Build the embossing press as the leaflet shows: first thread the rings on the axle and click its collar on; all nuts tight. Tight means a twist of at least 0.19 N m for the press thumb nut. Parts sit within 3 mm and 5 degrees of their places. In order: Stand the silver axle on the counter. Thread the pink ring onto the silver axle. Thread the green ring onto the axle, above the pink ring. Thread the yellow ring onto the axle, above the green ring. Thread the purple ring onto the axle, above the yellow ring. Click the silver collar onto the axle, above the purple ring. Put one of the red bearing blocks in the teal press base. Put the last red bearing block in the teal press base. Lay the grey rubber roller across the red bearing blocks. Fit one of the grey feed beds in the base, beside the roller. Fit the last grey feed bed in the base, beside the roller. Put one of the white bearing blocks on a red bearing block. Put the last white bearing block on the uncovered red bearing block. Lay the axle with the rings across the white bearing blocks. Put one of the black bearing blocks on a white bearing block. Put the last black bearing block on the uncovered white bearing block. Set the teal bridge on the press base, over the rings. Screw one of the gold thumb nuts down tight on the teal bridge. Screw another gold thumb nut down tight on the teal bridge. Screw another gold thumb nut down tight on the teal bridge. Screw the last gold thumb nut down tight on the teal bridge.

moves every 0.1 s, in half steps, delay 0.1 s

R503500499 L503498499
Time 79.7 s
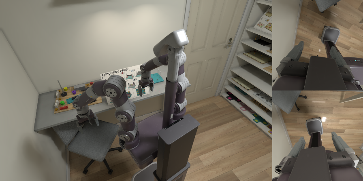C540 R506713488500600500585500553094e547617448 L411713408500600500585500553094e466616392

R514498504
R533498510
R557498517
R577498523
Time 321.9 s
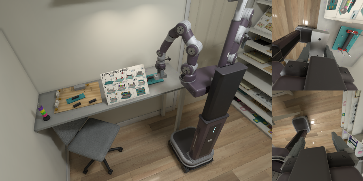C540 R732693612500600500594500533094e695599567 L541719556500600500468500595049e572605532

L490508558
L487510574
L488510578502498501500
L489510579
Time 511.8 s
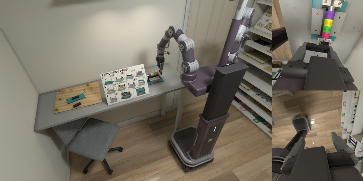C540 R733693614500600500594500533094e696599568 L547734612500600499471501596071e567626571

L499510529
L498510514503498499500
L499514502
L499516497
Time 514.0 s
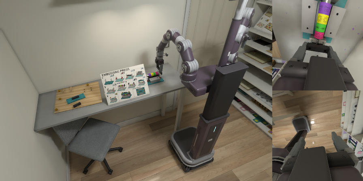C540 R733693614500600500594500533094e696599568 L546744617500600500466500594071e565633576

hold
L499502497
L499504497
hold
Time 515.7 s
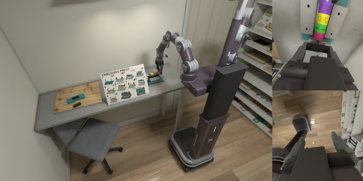C540 R733693614500600500594500533094e696599568 L546747617500600500466500594071e565636577

L499504496
L499508496
L501508498
L500506500
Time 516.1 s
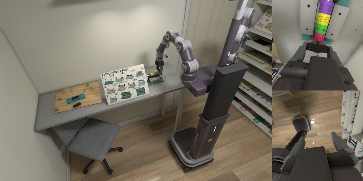C540 R733693614500600500594500533094e696599568 L546749617500600500466500594071e564637577

L500506500
L499506497
L499506496
L501506498
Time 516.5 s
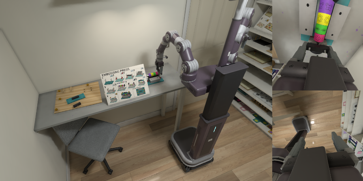C540 R733693614500600500594500533094e696599568 L546750617500600500466500594071e564638578

L501508498
L501508498
L499506497
L499504497
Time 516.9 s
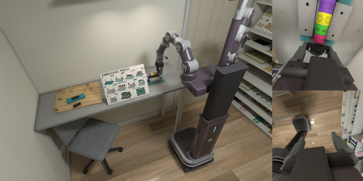C540 R733693614500600500594500533094e696599568 L546752617500600500466500594071e564639579

L501504498
L501502498
L499502497
L499502496
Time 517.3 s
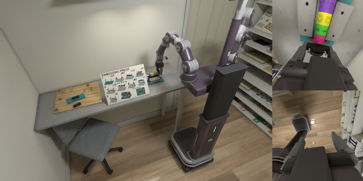C540 R733693614500600500594500533094e696599568 L546753617500600500466500594071e564640579

L501502496
L501504498
L501506498
L499498497
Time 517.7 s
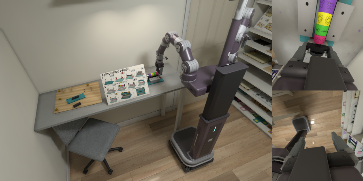C540 R733693613500600500594500533094e696599568 L546753617500600500466500594071e564640579

hold
hold
hold
hold
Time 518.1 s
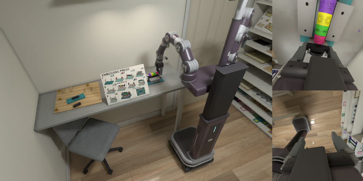C540 R733693614500600500594500533094e696599568 L546753617500600500466500594071e564640579

hold
L501498498500500500518
hold
hold
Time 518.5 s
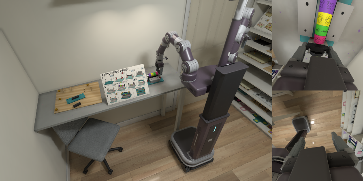C540 R733693614500600500594500533094e696599568 L546753617500600500466500594089e564640579

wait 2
L499494497
L499490497
L501484498
L501476498
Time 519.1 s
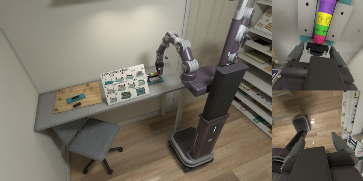C540 R733693614500600500594500533094e696599568 L546752617500600500466500594089e564639578

L501464498
L499458497
L498452499
L499452497
